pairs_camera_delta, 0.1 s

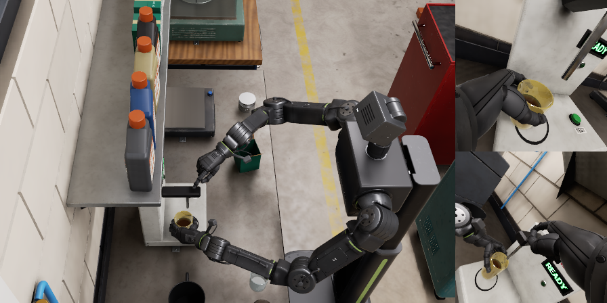R -83 102 1776, -37 76 53, -67 18 -72, 0, tips 28 66 79, 24 92 102, 5 34 54, -8 32 49, -19 32 46. L -160 253 1880, -18 -42 89, 98 -11 15, 58, tips 13 -4 104, 18 -74 105, 3 -75 105, -11 -75 102, -23 -70 92. Camera 1753, 5 -61 -79

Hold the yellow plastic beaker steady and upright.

R: position x=+0 y=+3 z=+3 thumb thumb_x=+0 thumb_y=+0 thumb_z=+0 index index_x=+0 index_y=+1 index_z=+0 middle middle_x=+0 middle_y=+0 middle_z=+0 ring ring_x=+0 ring_y=+0 ring_z=+0 little little_x=+0 little_y=+0 little_z=+0 | L: position x=+1 y=-1 z=+1 grip=-14 thumb thumb_x=+0 thumb_y=-14 thumb_z=+0 index index_x=+0 index_y=+8 index_z=+0 middle middle_x=+0 middle_y=+3 middle_z=+0 ring ring_x=+0 ring_y=+2 ring_z=+0
